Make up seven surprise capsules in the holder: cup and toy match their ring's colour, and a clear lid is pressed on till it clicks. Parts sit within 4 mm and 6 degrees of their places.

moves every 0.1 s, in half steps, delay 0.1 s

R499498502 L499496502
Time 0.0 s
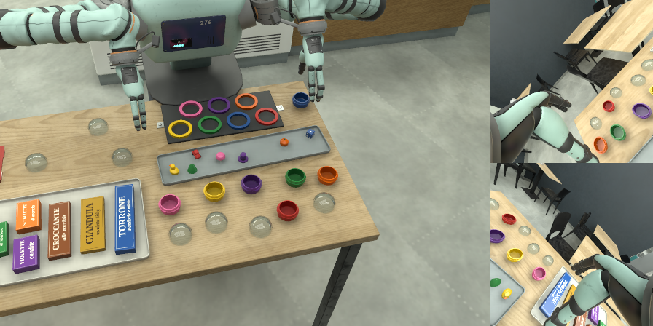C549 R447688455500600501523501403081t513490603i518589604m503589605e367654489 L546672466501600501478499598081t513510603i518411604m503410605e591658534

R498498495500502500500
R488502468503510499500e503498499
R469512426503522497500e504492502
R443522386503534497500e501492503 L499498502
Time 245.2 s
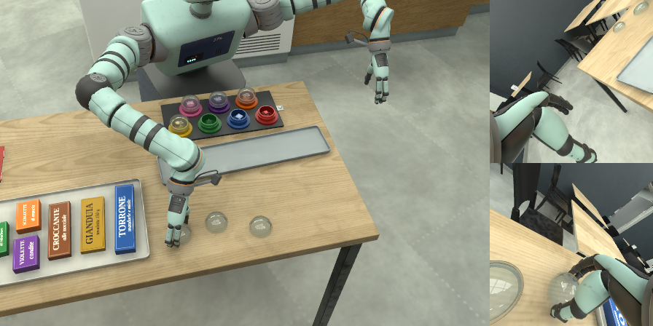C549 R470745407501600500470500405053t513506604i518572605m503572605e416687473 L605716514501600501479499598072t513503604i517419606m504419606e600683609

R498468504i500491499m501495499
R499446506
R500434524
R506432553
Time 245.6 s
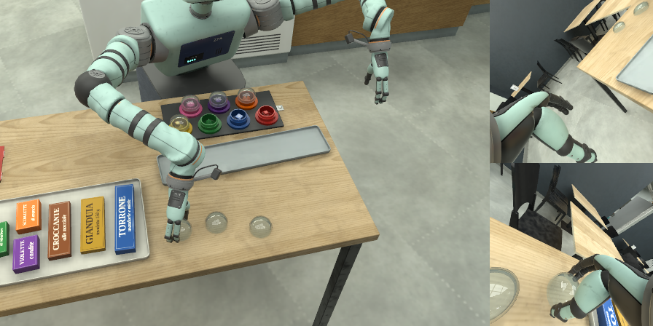C549 R471739407501600500470500405053t513506605i518571605m503571605e415684474 L605716513501600501479499598072t513503604i517419606m504419606e600683609

R511444579
R514464600
R514482609
R514492609
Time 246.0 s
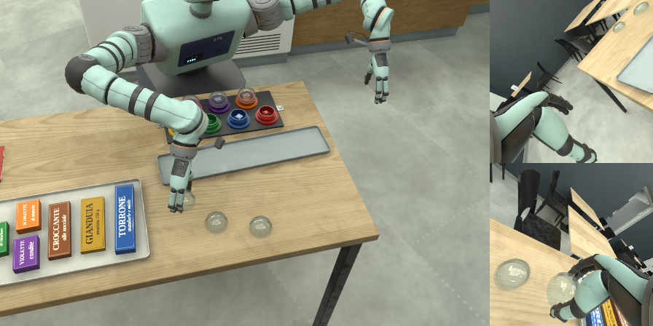C549 R473728423501600499470500405053t513505605i518571605m504571605e410676478 L605716514501600501479499598072t513503604i517419606m504419606e600683609

R514496609
R516496609
R516498609
R516498609
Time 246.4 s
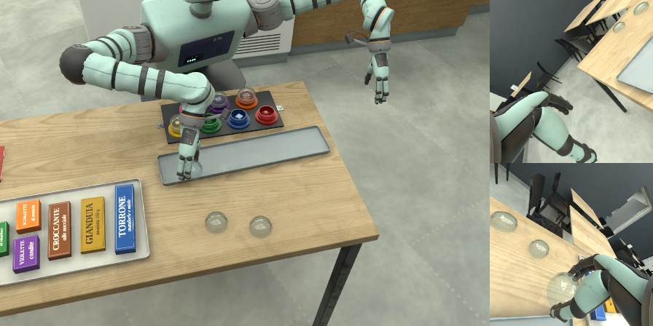C549 R476727447501600499470499405053t513505605i518571605m504571605e408671480 L605716514501600501479499598072t513503604i517419606m504419606e600683609

R516498609
R516500609
R516500609
R515500611
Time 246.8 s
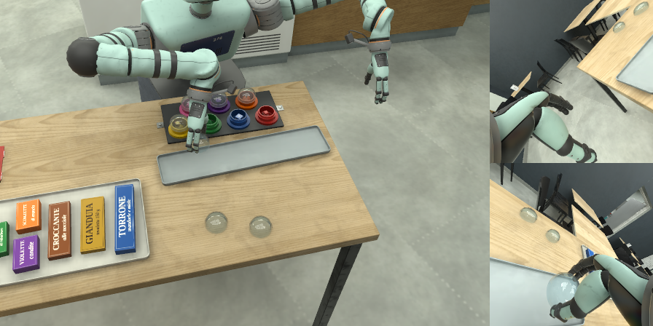C549 R480727471501600499470499405053t513505605i518571605m504571605e414666481 L605716514501600501479499598072t513503604i517419606m504419606e600683609

R514502609
R513508601
R510514587
R506522566
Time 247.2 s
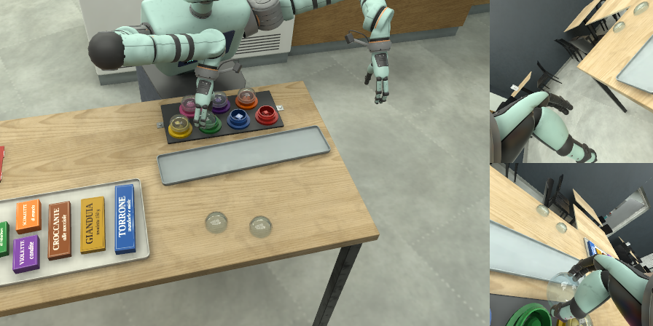C549 R483728494501600499470499405053t513505605i518571605m504571605e428663482 L605716514501600501479499598072t513503604i517419606m504419606e600683609

R502526540
R501524518503500499500
R498516506
hold
